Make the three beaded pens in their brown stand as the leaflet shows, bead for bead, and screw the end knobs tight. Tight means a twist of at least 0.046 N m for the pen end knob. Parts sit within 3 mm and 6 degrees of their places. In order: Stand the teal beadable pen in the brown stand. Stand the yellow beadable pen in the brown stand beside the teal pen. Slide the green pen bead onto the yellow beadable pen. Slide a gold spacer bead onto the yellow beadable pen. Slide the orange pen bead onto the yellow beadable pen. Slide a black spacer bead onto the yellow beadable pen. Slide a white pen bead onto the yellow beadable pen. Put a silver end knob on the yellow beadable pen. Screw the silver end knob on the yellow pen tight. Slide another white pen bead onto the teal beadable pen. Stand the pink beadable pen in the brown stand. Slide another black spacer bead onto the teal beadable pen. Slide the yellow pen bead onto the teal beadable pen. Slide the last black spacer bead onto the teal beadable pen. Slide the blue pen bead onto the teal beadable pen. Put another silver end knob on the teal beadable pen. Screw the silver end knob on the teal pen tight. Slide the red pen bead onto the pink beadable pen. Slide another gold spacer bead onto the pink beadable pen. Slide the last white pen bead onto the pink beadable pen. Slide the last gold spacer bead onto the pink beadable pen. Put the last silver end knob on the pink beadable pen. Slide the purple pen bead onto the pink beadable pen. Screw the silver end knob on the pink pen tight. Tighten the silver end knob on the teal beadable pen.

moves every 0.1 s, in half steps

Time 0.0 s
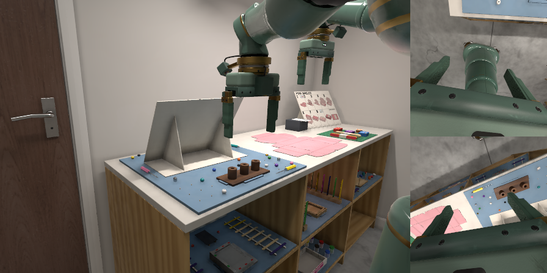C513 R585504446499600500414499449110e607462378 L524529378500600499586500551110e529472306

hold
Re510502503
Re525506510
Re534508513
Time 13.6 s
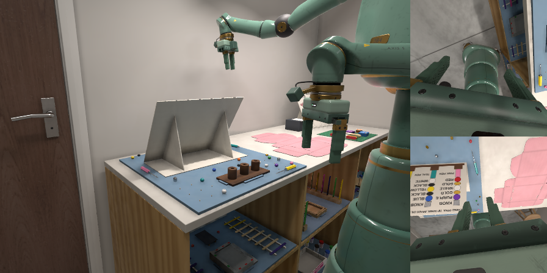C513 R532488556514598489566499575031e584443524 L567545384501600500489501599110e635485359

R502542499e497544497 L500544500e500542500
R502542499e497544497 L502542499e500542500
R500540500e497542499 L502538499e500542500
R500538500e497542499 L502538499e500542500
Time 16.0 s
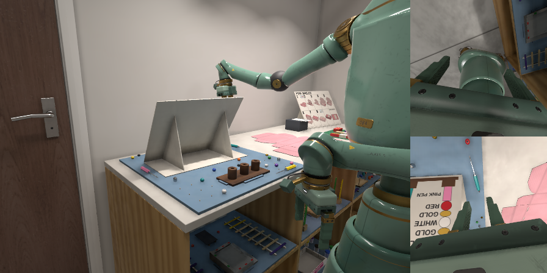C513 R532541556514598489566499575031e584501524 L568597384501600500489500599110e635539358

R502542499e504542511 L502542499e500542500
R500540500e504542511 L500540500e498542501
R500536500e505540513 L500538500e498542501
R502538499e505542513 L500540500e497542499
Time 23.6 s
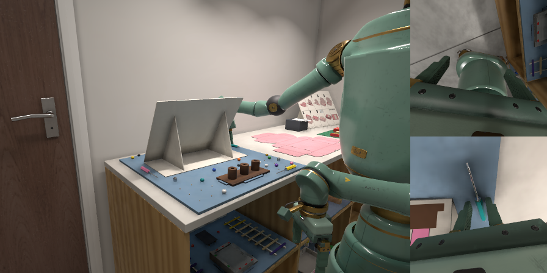C513 R533584552520597483564500577028e580526518 L567614384501600500489501599110e635558358

R500496500500500500494
hold
R502498499500500500494
hold
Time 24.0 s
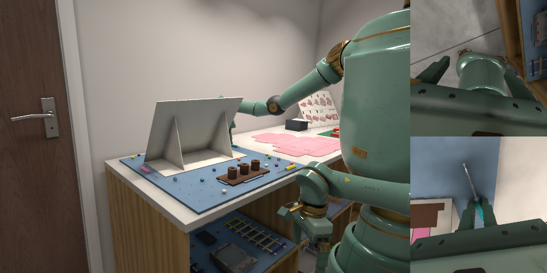C513 R533583552520597483564500576016e580526518 L567614384501600500489501599110e635558358

R500500500500500500494
hold
R500500500500500500496
hold
R502498499500500500496
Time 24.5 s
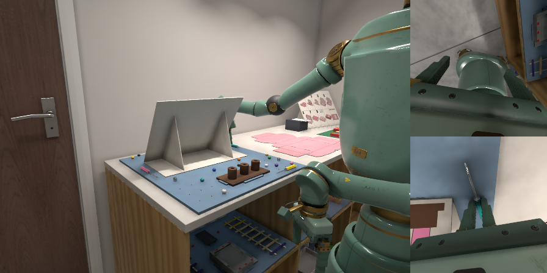C513 R533583552520597483564500576013e580526518 L567614384501600500489500599110e635558358

R502498499500500500504
hold
R500500500
hold
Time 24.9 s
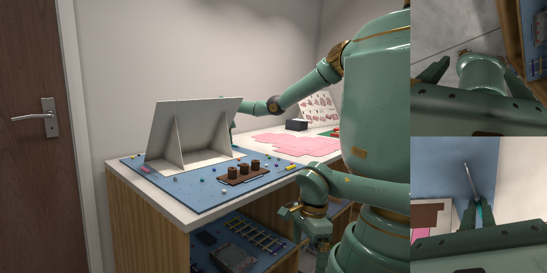C513 R533583552520597483564500576012e580526518 L567614384501600500489501599110e635558358

hold
hold
R503496501
R503490503
R506480504
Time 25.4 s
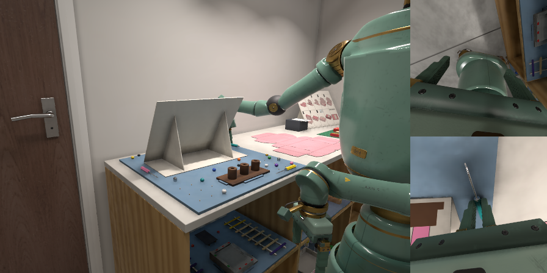C513 R534582552520597483564500577012e580526519 L567614384501600500489501599110e635558358

R508470504501500502500
R513464506501500504500
R518462509505500507500
R522464507511498513500
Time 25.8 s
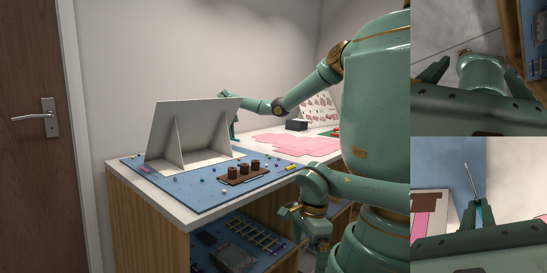C513 R536574554516598487564500577012e586529522 L567615384501600500489501599110e635558358

R527464503515496518500
R530466502516496522500
R530466502519496523500
R530468502519496523500
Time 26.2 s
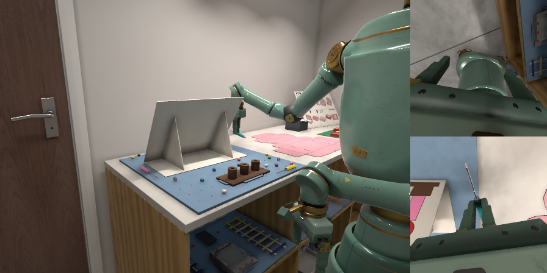C513 R542567554499600501562500579012e601537523 L567614384501600500489501599110e635558358

R527472503517496519500
R518482502511498513500
R511490500506500506500
R504494501503500503500
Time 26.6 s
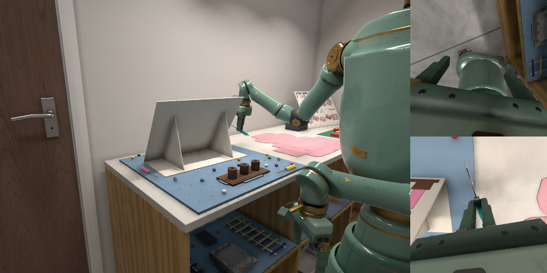C513 R545564555490599509561499580012e608541521 L567614384501600500489501599110e635558358

hold
hold
hold
R502498499 L500496500
R502488499e501490496 L500486500e500488500
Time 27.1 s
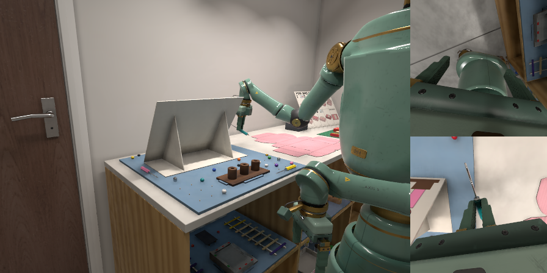C513 R546563555490599509560499580012e608541521 L567614384501600500489501599110e635558358

R502474499e497476491 L500472500e500472500
R503460501e496464489 L500460500e500460500
R502450499e496458495 L500450500e501456504
R500446500e498454501 L500446500e504458505
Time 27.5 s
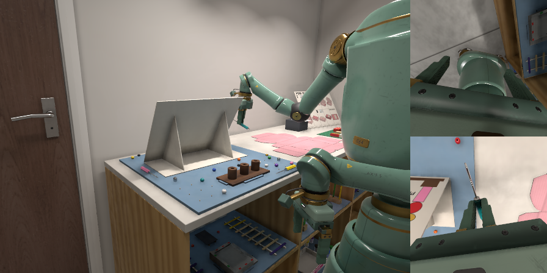C513 R546554555489599509561499580012e607534520 L567604384501600500489500599110e635551359

R500450500e497456499 L500452500e503458503
R500456500e498460494 L500458500e503458501
R501462497e499462490 L500462500e502458499
R502462499e499462490 L500462500e501458497
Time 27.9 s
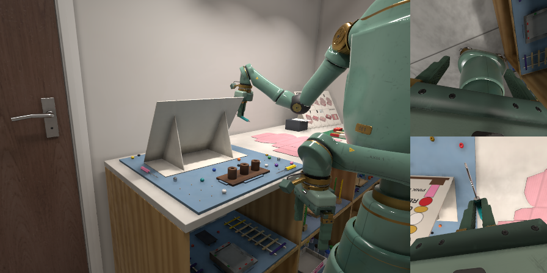C513 R546545555490599509560499580012e607525519 L567595384501600500489500599110e635542359

R500460500e497460491 L502460499e502458499
R500458500e497460492 L502458499e502458499
R500460500e497460492 L502460499e502458499
R500458500e497460491 L499460498e500458500
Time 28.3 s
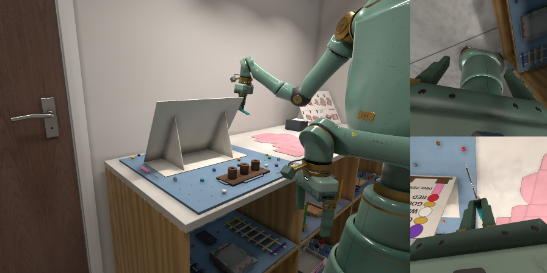C513 R546536555490599509560499580012e606516518 L567587384501600500489500599110e635533359

R500460500e496460489 L499460498e500458500
R502460499e496460489 L500458500e500458500
R500460500e493460487 L502460499e502458499
R500468500e491464480 L502468499e499458496
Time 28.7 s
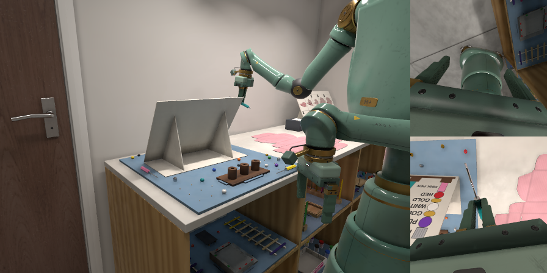C513 R546529555490599509560499580012e605507515 L567579384501600500489500599110e635523359

R499482498e490476478 L502484499e498468494
hold
hold
hold
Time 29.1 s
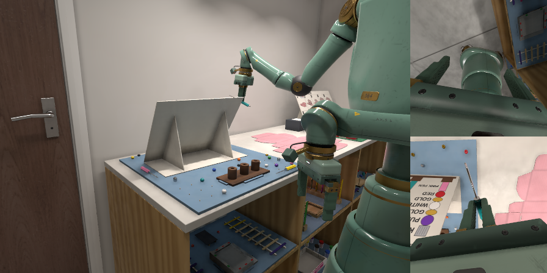C513 R546527555490599509560499580012e603504512 L567577383501600499489501599110e635519359

hold
hold
L500498500
Re519496523
Re534490543
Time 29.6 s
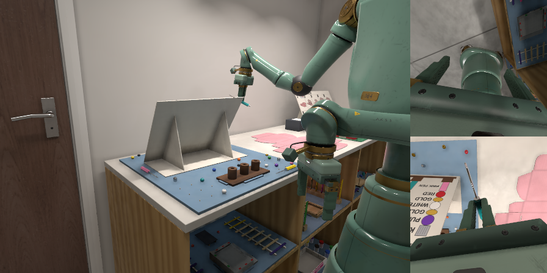C513 R545526555490599509561499580012e605504514 L567577383501600500489500599110e635519359

Re536486547
R503498501e535482545
Re532480544
R502498499e529478541
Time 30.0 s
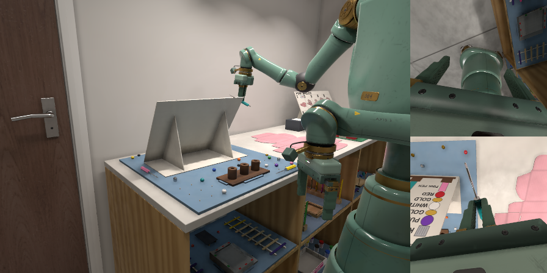C513 R546526555490599509561499580012e612500524 L567577384501600500489500599110e635520359

R504504494e525488523
R510508486501500502500
R520520472
R531530455503498503500
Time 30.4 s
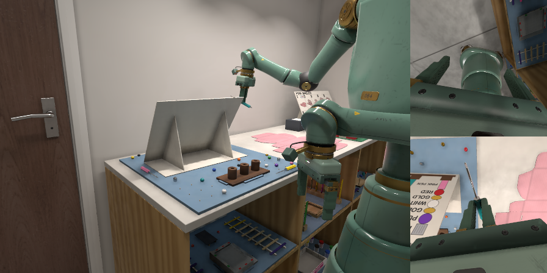C513 R548529552489599509561499580012e617501526 L567577384501600500489501599110e635519359

R541540441503498503500
R547546435503498503500
R548550432501498504500
R548552432504498505500e563540433
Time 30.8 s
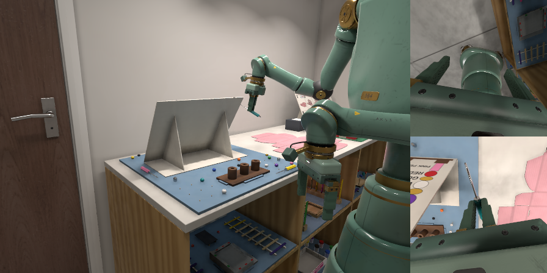C513 R557538538485598512559499581012e629511514 L567577384501600500489501599110e635519359

R544552432504498505500
R538548434504498505500
R527540431505498507500
R513534430508496510500
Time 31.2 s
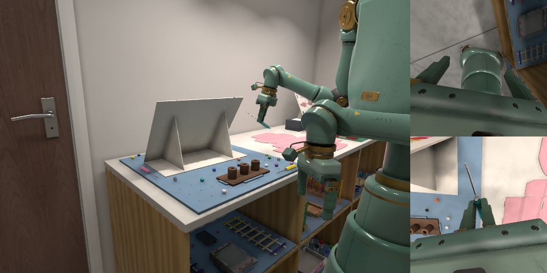C513 R565549524481597515558499581012e641517497 L567577384501600500489501599110e635519359

R495524425511496513500
R476516421513496519500
R461506419514494523500e514504414
R452500417515494524500e514498449
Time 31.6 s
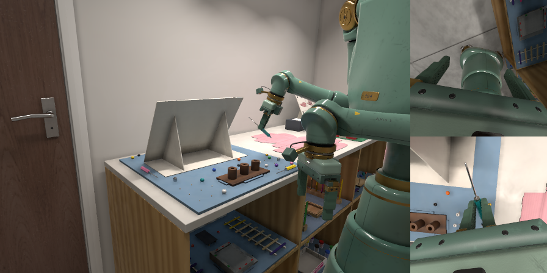C513 R561553508468592522555499583012e646519478 L567577384501600500489501599110e635519359

R445496418516494526500e512498474
R445496418516494526500e508498493
R450496418515494524500e503500501
R455496421515492524500e498500507
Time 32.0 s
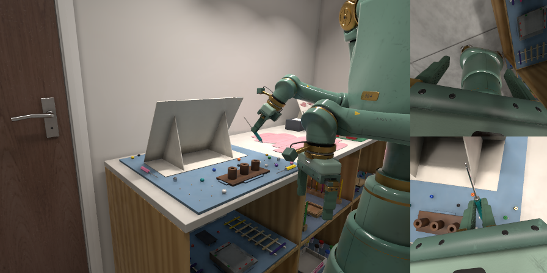C513 R549552490451581532552498585012e647519474 L567577384501600500489501599110e635519359

R459496425516492526500e499500498
R465496430514492529500e501500496
R470496434514490529500e500502506
R474496439514490529500
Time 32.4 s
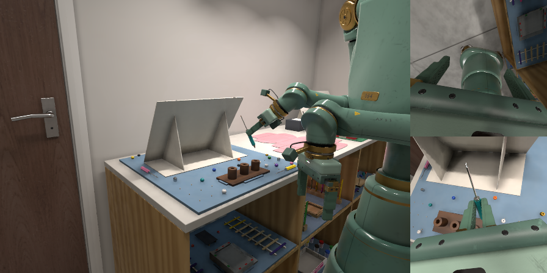C513 R542551476436568536548499588012e646519474 L567577383501600500489501599110e635519359

R478496444514490529500
R482496443515490531500
R484496444515488531500e493500505
R485498446513488529500
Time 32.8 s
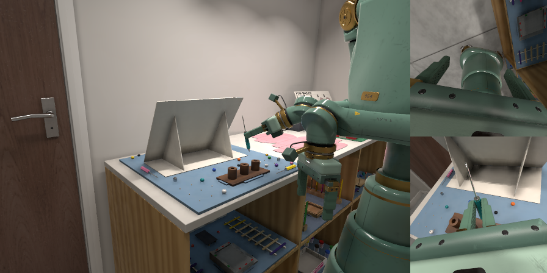C513 R536550462419545537541498591012e646519472 L567577383501600500489500599110e635519359

R486502454511490526500
R490508459510492522500
R494514470508494516500
R495518480504494511500
